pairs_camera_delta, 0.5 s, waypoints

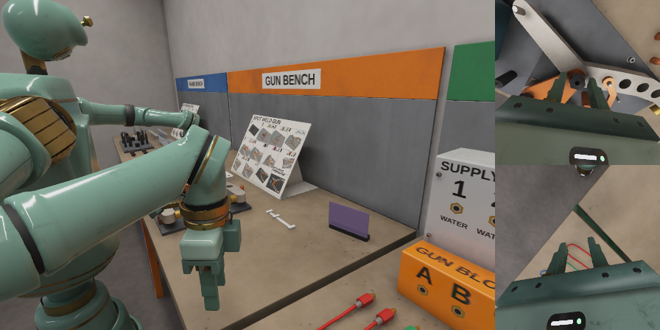R -50 191 419, 6 95 30, 9 -31 95, 39. L -215 31 1106, 6 95 31, 81 14 -57, 40. Base. Camera 1287, -6 -95 -30

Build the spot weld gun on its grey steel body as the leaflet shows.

R: position x=+0 y=+0 z=+0 rotation rx=-0.1 ry=-0.2 rz=-0.2 | L: position x=-1 y=+0 z=+0 rotation rx=-3.7 ry=-65.4 rz=-21.0 | base forward=+0 left=+0 turn_left=+0.0
